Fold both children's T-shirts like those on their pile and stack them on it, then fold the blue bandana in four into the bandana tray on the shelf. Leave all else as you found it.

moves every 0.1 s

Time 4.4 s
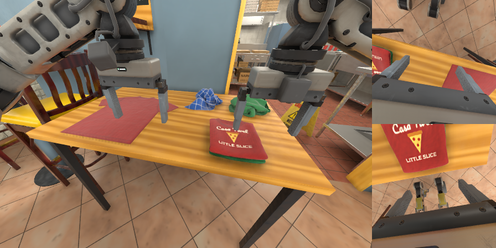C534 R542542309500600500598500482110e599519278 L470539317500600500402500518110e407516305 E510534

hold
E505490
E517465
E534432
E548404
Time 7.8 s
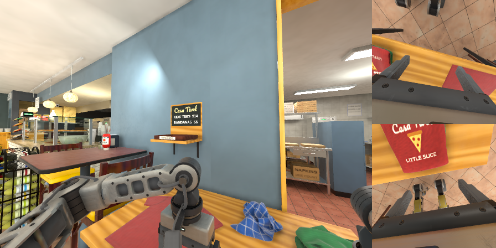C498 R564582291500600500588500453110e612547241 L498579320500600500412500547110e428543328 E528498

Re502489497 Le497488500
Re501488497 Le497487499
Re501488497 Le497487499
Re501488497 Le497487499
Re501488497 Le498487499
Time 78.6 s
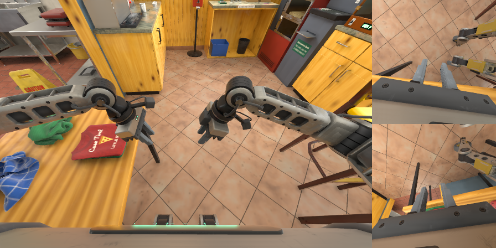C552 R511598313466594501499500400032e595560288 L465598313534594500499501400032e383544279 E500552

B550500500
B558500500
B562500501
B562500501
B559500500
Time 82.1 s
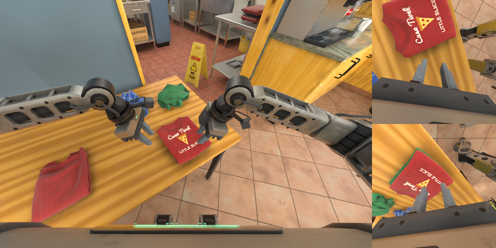C552 R510598313466594500500500400032e595560288 L465599312534594500499500400032e383544278 E500552

B500500575
B500500572
B500500569
R501500500 B500500564
B500500559
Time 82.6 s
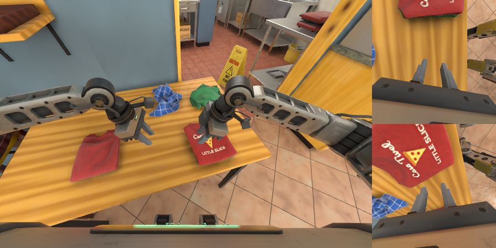C552 R510598313466594500500500400032e595560287 L465599312534594500499500400032e383544278 E500552

L501500500 B500500554
B500500549
B500500543
B500500537
B500500531
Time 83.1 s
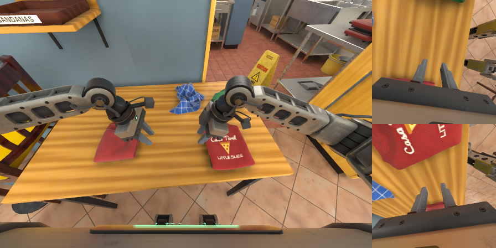C552 R510598313466594500500500400032e595560287 L465599312534594500499500400032e383544279 E500552

B500500525
B500500518
R501500500 L501500501 B500500511
hold
hold
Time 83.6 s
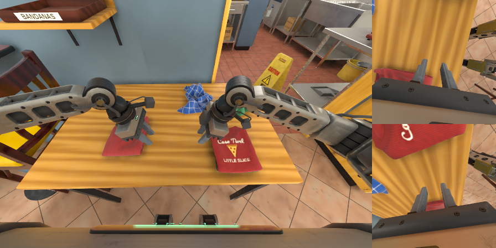C552 R511598313466594500500500400032e595560287 L465599312534594500499500400032e383544279 E500552

hold
hold
R485501499 L488500499
R470501499 L476500498
R461500499501500500500 L469501497501499500500
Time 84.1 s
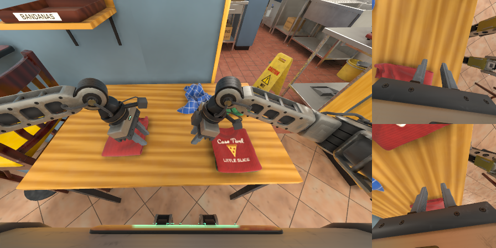C552 R502598313466594500500500400032e590561290 L459599312534594500499501400032e380543275 E500552

R459500499 L468501497
R456501498501500500500 L466502498
R453502498501500500500 L464503499501500500500
R452504497 L462504499
R453504497501500501500 L462504499501499500500
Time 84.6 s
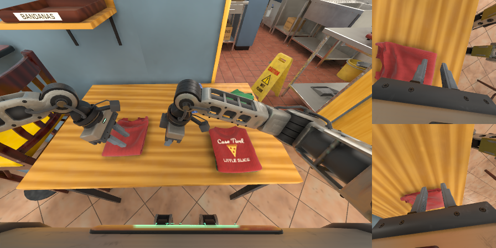C552 R478600312466594501500501400032e568564299 L440600311534594502500502400032e372538260 E500552

R454504498502500501500 L463505499
R455505498502500500504 L465507498501499500504
R457506498 L468508498
R460507499501500501497 L470509498
R464508500502500501500 L474509498501499500497
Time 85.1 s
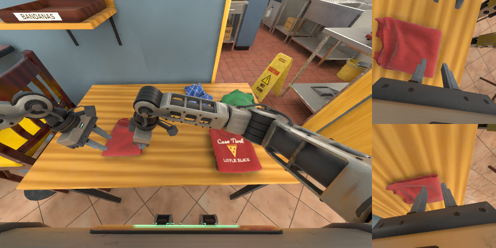C552 R454603311466594503500504400033e546563300 L422604310534594504501504400035e368533248 E500552

R469509499 L477509498
R474510499502499500500 L479510499501499500500
R479512499 L482511500
R485513499501500501500 L488512500501500500500
R490513499501500501504 L493514499501500500500
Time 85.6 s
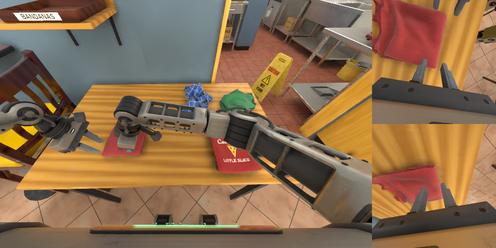C552 R443609310466594505501506400035e533563298 L413610310534594506502506400033e368532244 E500552

R496516499 L496516499501499500500
R499519500501500500497 L498520500
R500525500 L499525501
R500528499e500514491 L500527501
R500523500 L500522500
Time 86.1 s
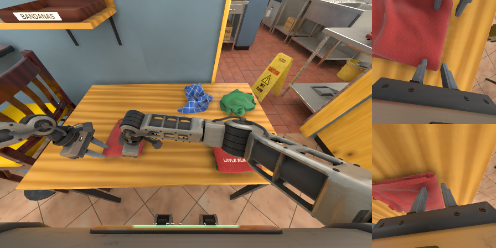C552 R442621310466594506501507400034e532568294 L412622310534594507503506400033e368535247 E500552

R500517500 L500516499
R499511500 L501510499
R500508501 L500507500
R500504501 L499505500
R501503500
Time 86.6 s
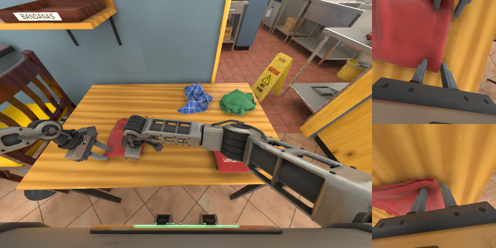C552 R441626310466594506501507400034e531570293 L412626310534594507503507400033e369537249 E500552

hold
hold
R500502501499500500495 L500502500500500501496
R500502502499500500490 L500502500500500501490
L500502501499500500500
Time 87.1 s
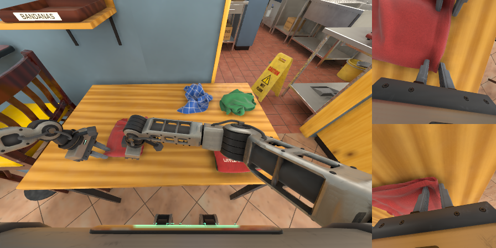C552 R441626311465593506501507400024e531570293 L412626310534594508503508400023e369537249 E500552

R501502502500500499493 L500502501499500500494
L500502501
R500502502499501500495 L500503501499500500495
R500502503 L500502502
R501502503500500499495 L500502502499500500495
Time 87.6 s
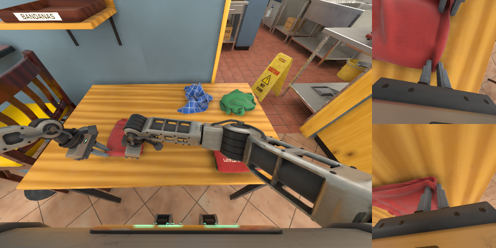C552 R441625312465593506501507400010e531570293 L412626311534594508503507400010e369537250 E500552

R501502503
R501503504500500499496 L500502502500500500497
R501503504 L500502503
R501504504
L500503502
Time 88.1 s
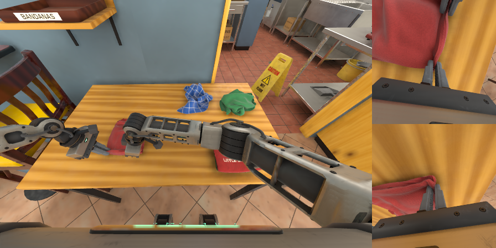C552 R441625313465594506501507400007e530569293 L412626312534594508503507400007e369538250 E500552

R502503503 L500503502
R502503503
hold
hold
hold
R502497503499500500500 L500497502499500500500
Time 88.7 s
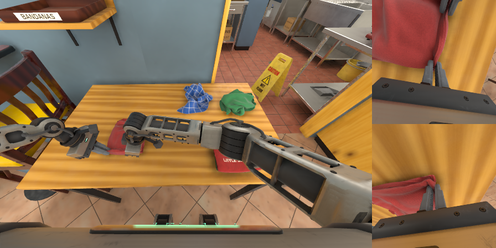C552 R441625313465593506501507400007e530569293 L412626312534594508503507400007e369538251 E500552

R501491504498500499500 L499490504498500500500
R501485505498500499500 L499484505497500500500
R500480505498500500500 L499481505497501500500
R500479506497500500500 L500480506498501500500
R499481506497499500500 L501480506498501500500
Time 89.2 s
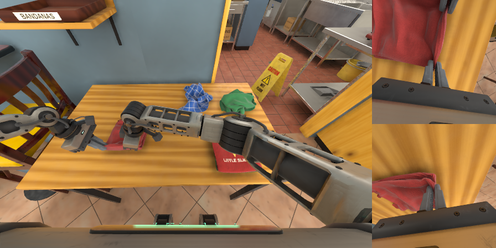C552 R441617315465594502501503400006e530565296 L412618315534594503502503400007e369537251 E500552

R499482505498499500500 L500482505497500500500e500494504
R500485503498500500500 L500485503
R500491502 L500491502499500500500
hold
R500500500
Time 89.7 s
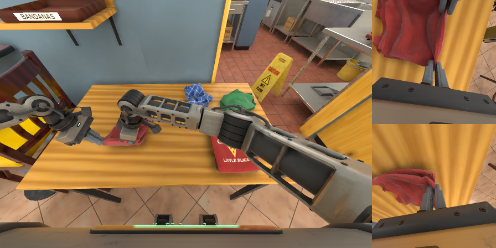C552 R441611317465594499502500400006e529562297 L412612316534594501502500400007e369535252 E500552

hold
R501500500
R500498501 L500498501
R500495502 L500495502
R500493503 L500493503
R501493504 L500492504
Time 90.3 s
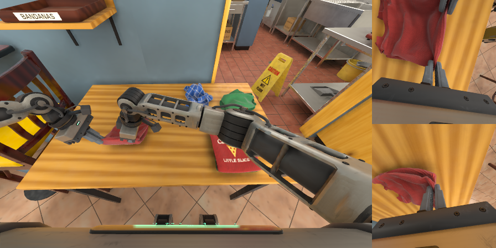C552 R441609318465594499502500400006e529561298 L412610317534594501502500400007e369535252 E500552

R501493504 L500492504
R500493504 L500492504
R500493505 L500491504
R500492505 L500491504
R500491505 L500491505
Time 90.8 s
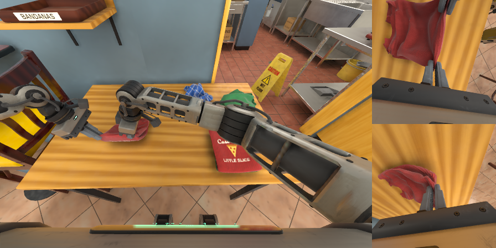C552 R441605320465594499502500400006e529559299 L412605319534594501502500400007e370535253 E500552

R500490504 L500490505
R501490504 L500490505
R501490504 L500490505
R501490504 L500490505
R500490504 L500490505
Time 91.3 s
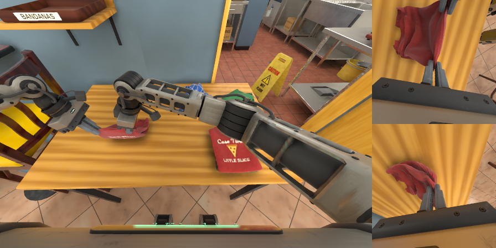C552 R442600323465594500502500400006e529556300 L412600322534594501502500400007e370534254 E500552

R501489503 L500489504
R501488503 L500488503
R501488504 L501488503
R501489503 L502489503
R501488503 L502489503
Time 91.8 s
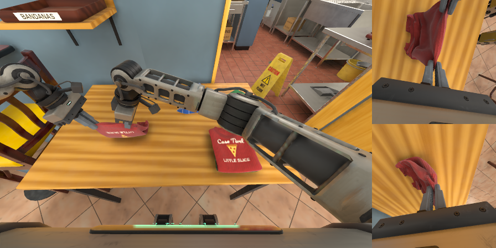C552 R442593324465594499502500400006e529552301 L412594324534594501502500400007e370534256 E500552

R501487502 L502488502
R501487501 L501488501
R501487501 L501488500
R501487501 L502486501500501500500
R502486500e499497501 L502485501
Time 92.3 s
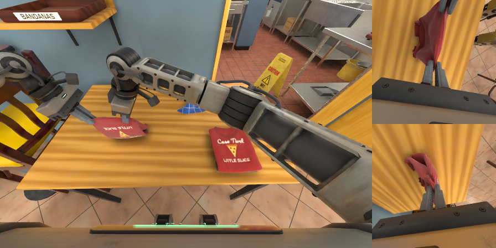C552 R443586325465594499501500400006e529549303 L413587324534594501502500400007e370533256 E500552

R503484499500501500500 L502484502499502500500
R503483498499502500500 L503483501
R503482499499503500500 L504483502499503500500
R504482498499503500500 L504482502499504500500
R504482498499504500500 L504483502499504500500
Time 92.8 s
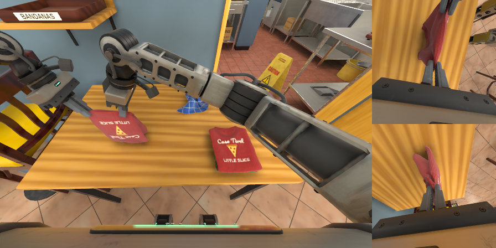C552 R444577324465594500498499400006e529546304 L415578325534594498497499400007e371532259 E500552

R505482498499504499500 L505483503499505500500
R505484498499505499500 L505484503499505500500
R505486498498505500500 L506485503499505500500
R505489497498505501500 L506487503498506500500
R505491497499505500500 L506489503498506500500
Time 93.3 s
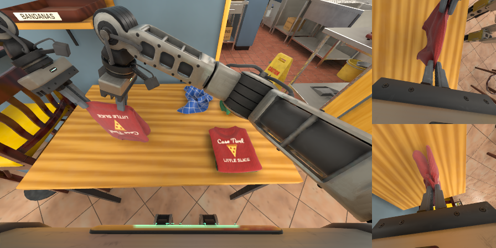C552 R447569323465594500489496401006e531543305 L418569327533594492487496401007e373531265 E500552

R504493497499506500500 L505492503499506500500
R504495498499506500500 L504495502499506500500
R503497499 L503498502
R501499500499501500500
L500500500
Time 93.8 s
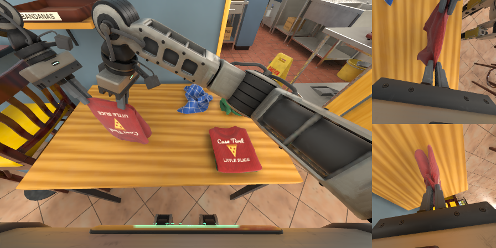C552 R449566322465594502481495402006e533542306 L420567328533594488480495402007e375531269 E500552

hold
R500500499 L500500500500501500500
R501500498500502500500 L502500501499503500500
R503500496499506500500 L504499503499506500500
R505499495498508500500 L506499503499509501500e506496512
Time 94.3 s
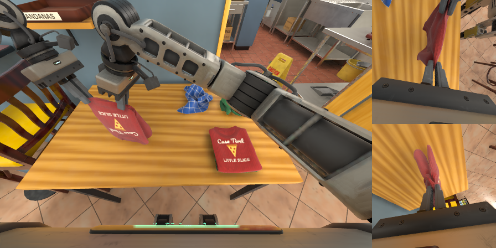C552 R449566321465594502478494403006e533543306 L421567329532594486475494403007e376531271 E500552

R505499493498509501500 L507499502498510501500
R505500491498510501500 L508499501498511500500
R505500490498511500500 L508500501498511501500
R504499490498512500500 L509500501498512501500
R503499490498512501500e506498502 L510499501498513501500
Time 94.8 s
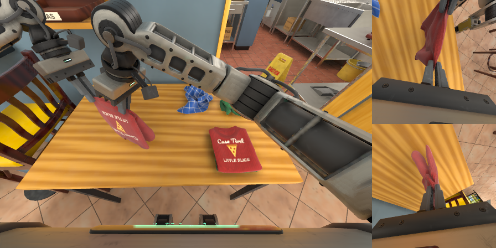C552 R451566317465593506459490409006e536545306 L425567329527593477456490411006e380530278 E500552

R502500489498512501500e506497502 L510499501498513501500
R502500489498513501500 L509499501498513501500
R501500489498513501500 L509500500499514501500e509493512
R502500489498513501500 L509500500499514501500e508489511
R501500489498512501500e500504499 L509499500498513501500e509487511
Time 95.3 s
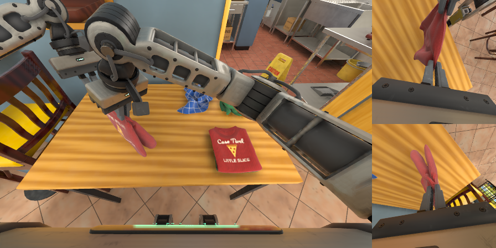C552 R453566311465593511439486422006e537546306 L430567330518593468435487425006e386528285 E500552

R500500490499512501500e500499500 L508499501498512501500e511488510
R499499491499512501500e501492502 L508500501499512502500e510489510
R499499492499511501500e500492502 L508500500499512502500e509489509
R498500494498510501500 L507500501499511501500e510489509
R497500494498510501500 L506500502499511501500e510488508
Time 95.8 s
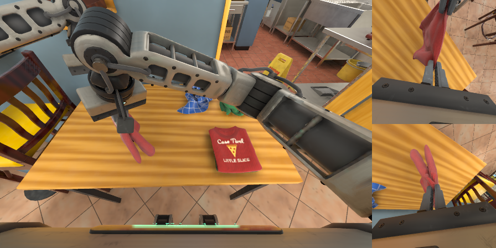C552 R452566306466592516424483437006e537544306 L434566330508592463421483441006e391522290 E500552

R496500495499510502500 L505500501499510501500e509489507
R497500496500509502500e497495500 L505499501500510501500e509488506
R497500496499509501500e498490502 L505500501500510501500e508488505
R497500496499509501500e497490501 L505500501499509501500e509488504
R497500496499509501500 L505500501499509501500e509490505
